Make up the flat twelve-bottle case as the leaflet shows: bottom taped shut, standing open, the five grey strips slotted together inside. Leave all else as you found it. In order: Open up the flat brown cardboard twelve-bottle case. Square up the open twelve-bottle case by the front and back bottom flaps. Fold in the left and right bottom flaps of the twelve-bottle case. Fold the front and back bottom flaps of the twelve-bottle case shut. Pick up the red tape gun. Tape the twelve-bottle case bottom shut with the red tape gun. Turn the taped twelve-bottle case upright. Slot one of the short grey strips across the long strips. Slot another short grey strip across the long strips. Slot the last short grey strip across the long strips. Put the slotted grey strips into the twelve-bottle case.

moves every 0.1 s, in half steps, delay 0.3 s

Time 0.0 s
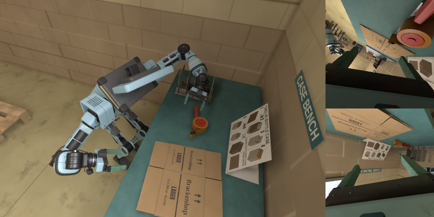C546 R457712367589538525462533586110e364748382 L559728474464554424593529476110e550686586

hold
R500498500 L500498500
R500490500e500492500 L500490500e498492500
R500480502e500482502 L500480500e498480502
R498474502e497472504 L498472502e496472499
R498468500e495466503 L500468502e496464499
R500460500e496458501 L500462500500500500500e496460499
R500452500e496452499 L500454500e494456499
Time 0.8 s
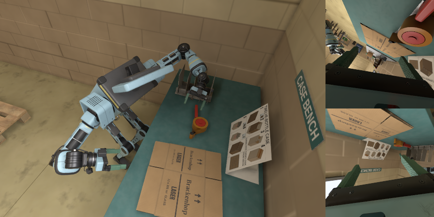C546 R457710367589538525462533586110e364746382 L559725474464554424593529476110e550684586

R500450500e496450499 L500450500e494454499
R500454500e496452501 L500454500e494454499
R500458500e496454501 L500456500e496456499
R500460500e496458501 L500460500e496458499
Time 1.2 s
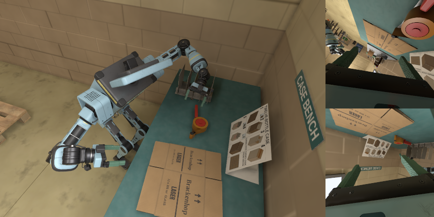C546 R457701367589538525462533586110e363737382 L559716474464554424593529476110e549675586

R500458500498500498500e496458501 L500460500e496458499
R500458500e498458502 L500458500e496460499
R500460500500500500500e498458500 L500460498e496460499
R500462500e498460500 L500462498e496462497
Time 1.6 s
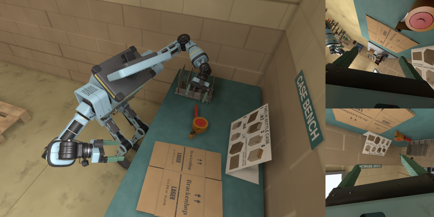C546 R456691367589538525462533586110e362726382 L559706474464554424593529476110e548665586

R500464500e498462500 L500464500e496464499
R500466500e500464502 L500466500e498464502
R500462500e500460502 L500462500e496460499
R500456500e498456500 L502456500498500498500e496456501
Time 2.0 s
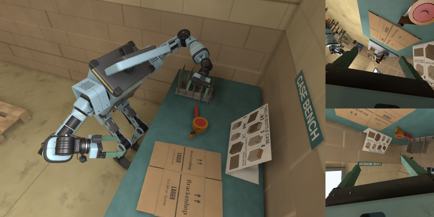C546 R456682367589537525462533586110e362717383 L559697474464554424593529476110e547656585

R500456500e498456500 L500458500e496456499
R500456500e498456502 L500456500e496458499
R500456500e498454502 L500454500e496456499
R500454500e498452502 L500454502e494452499
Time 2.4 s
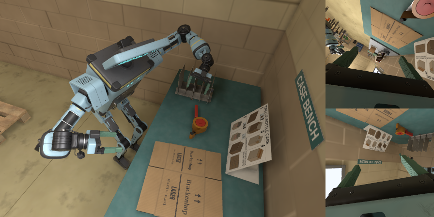C546 R456673367589537525462533586110e361708383 L559688474464554424593528476110e546648585

R500458500e497456504 L500458500e495454497
R500460500498500500500e497458504 L500460500e496456497
R500456500e497454504 L500454500e494452499
R500454502e495452505 L500454500e492450498
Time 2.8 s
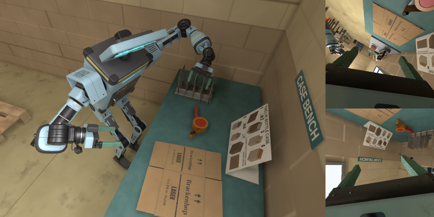C546 R456663367589537525462533586110e361697383 L559678474464554424593528476110e545638585

R500456502e495452505 L500456502e493450496
R498458500500500498500e495454505 L498458502e493452496
R498458500e495454505 L500460500e493452496
R500462500e495454505 L500462500e491454494
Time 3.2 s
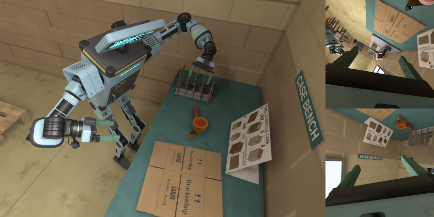C546 R456652367589537525462534586110e360684384 L559667474464554424593528476110e544624584

R502464500e495454505 L500462500e491456496
R500466500e495454507 L500466500e491460494
R500470500500500502500e494456509 L500472500e489460492
R502478498502500502500e494460511 L500480498e490462488
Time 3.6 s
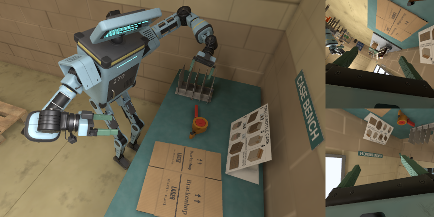C546 R456644367590536525462535586110e359677385 L559659475464553424593528476110e542617583

R503490496e496472507 L502492498502500500500e494478489
R503500496e495484503 L502500498502500502500e498492491
R502506498502500502500e498494500 L502508500e501502496
L502498500e500500502
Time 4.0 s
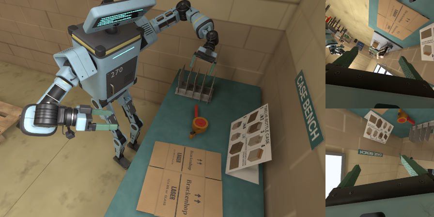C546 R456638367589537525462534586110e358667386 L559653474464553424593528475110e540608581

Le498496502
hold
R500496500
hold
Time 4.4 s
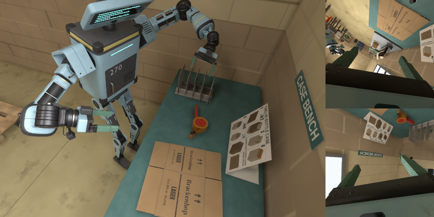C546 R457638366589538526461532586110e358665387 L559654474463554424593529476110e540607580

B500498501
B500495503
B500491505
B500489506
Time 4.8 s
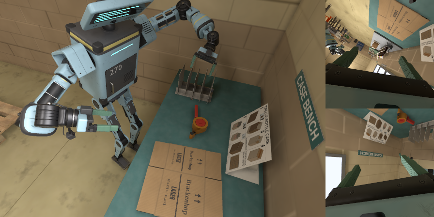C546 R457638366589538526461532586110e358665387 L559654474463554424593529476110e540607580

B500486507
B500484508
B500481510
B500479511
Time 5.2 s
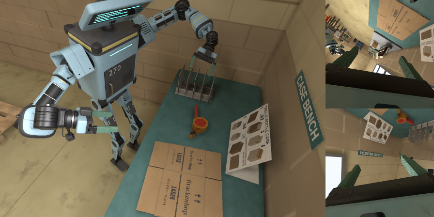C546 R457638364589538527460532586110e357665383 L558653473464554423593529477110e537607579

B500476512
B500474513
B501472515
B501470516
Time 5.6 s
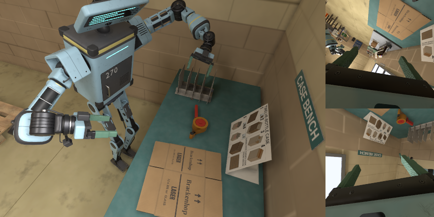C546 R456638359588538529458532585110e356665375 L554653471467553422594529480110e530607576

B500468517
B500467517
B500465518
B501464519
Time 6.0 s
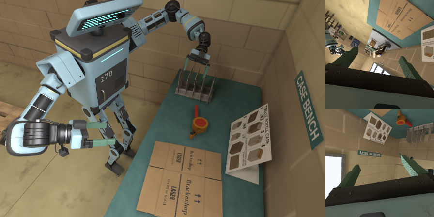C546 R456638351586538533454532583110e355665362 L548653467470553421594529484110e520607570

B501463520
B501462520
B500462520
B500462520
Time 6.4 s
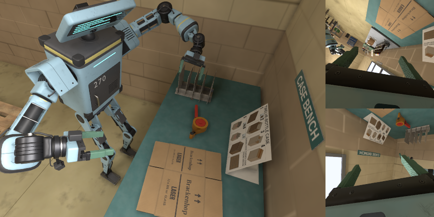C546 R456638340584538538450533580110e355665346 L541653461475553419595529489110e507607563

B501461520
B501461520
L500500498502500500500 B501461520
B500461520
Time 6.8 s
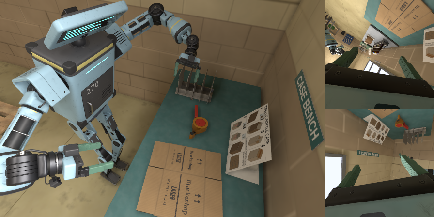C546 R456638329582538543445532577110e355665328 L534653455480554418596529495110e494607554

B500462520
B501464520
B501464519
B500465518
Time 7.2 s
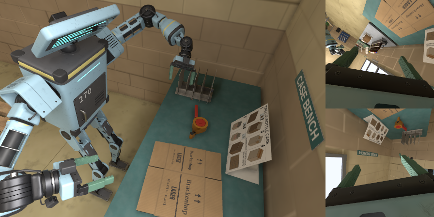C546 R458638317579538548440532573110e357665310 L528653447485554417596529501110e481607544

B500467517
B500468517
B500470516
B501472515
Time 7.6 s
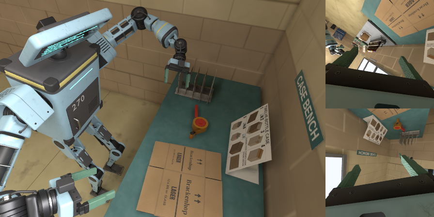C546 R460638305576538553435532569110e360665290 L521653440490554417595529508110e467607532

B501475513
B500477512
B500479511
B500481510
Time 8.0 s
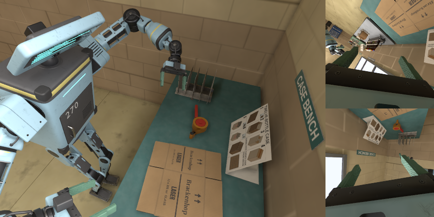C546 R462638297573538557432533566110e362665280 L517653435494554416595529512110e461607526

B500483509
B500486507
B500489505
B500492504
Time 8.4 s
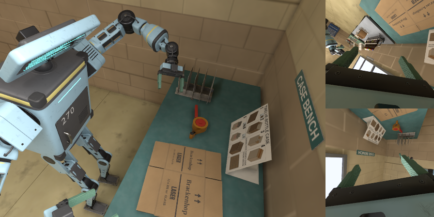C546 R464638291571538559430533564110e365665270 L514653431497554416595529515110e455607520

B500495503
hold
hold
hold
